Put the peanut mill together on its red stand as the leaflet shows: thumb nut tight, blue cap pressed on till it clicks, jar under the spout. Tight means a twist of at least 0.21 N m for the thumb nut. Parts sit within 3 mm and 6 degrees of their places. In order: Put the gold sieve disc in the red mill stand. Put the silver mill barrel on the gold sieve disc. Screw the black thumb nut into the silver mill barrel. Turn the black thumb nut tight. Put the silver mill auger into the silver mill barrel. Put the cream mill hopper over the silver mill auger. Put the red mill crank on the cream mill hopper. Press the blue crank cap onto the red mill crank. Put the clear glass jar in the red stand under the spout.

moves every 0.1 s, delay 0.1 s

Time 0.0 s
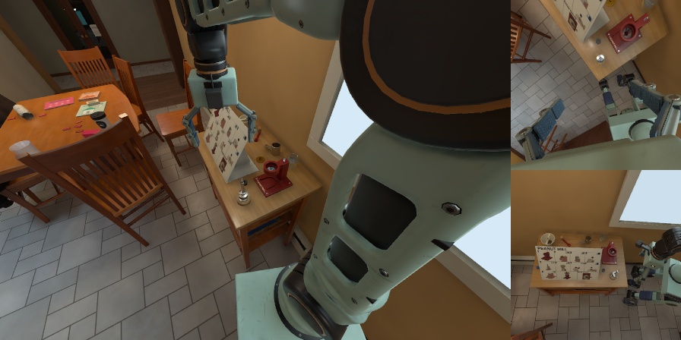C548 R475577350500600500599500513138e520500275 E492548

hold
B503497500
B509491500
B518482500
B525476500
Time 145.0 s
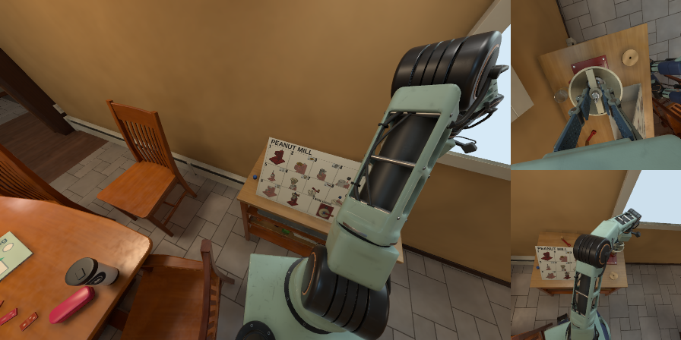C552 R637630355500600500461500408025e564529319 E505552

hold
hold
R500500500
hold
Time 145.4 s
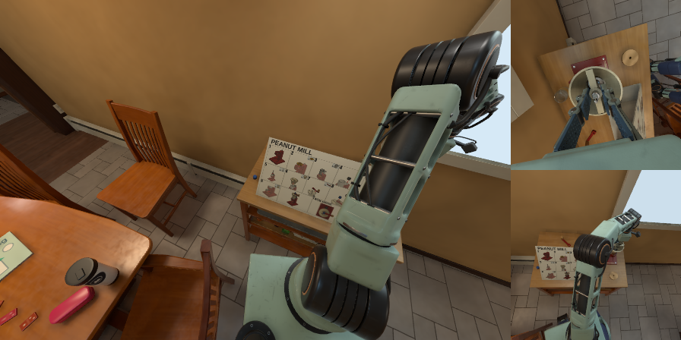C552 R637630355499600500461500408025e564529319 E505552

hold
hold
R500502500
R500503500
R500504500
R500505500
hold
R500506500
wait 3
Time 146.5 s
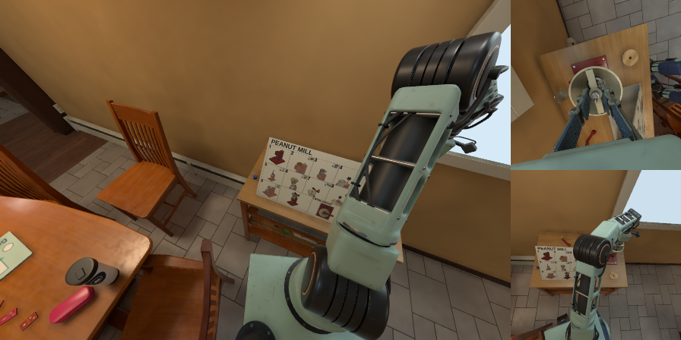C552 R637630355499600500461500408025e564529319 E505552

R500501500
R500502500500500500515
R500503500500500500511
hold
hold
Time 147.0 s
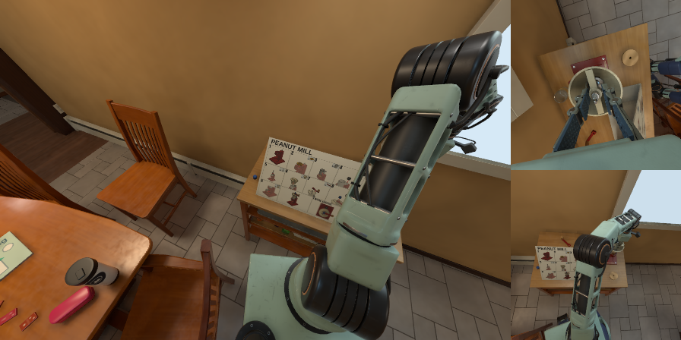C552 R637630355499600500461500408034e564529319 E505552

hold
hold
R500495500
R500489500
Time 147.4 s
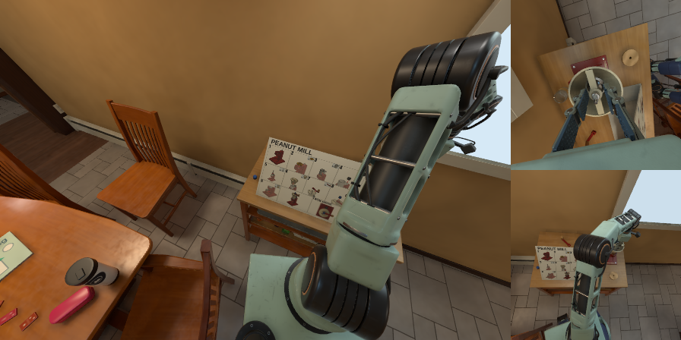C552 R637630355499600500461500408036e564529319 E505552

R500481500
R500475500
R500473500
R500475500
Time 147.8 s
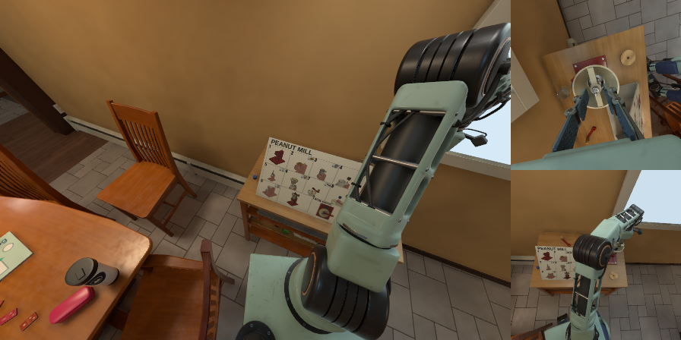C552 R637621355500600500461500408036e563526317 E505552

R500481500
R500488500
R500494500
hold
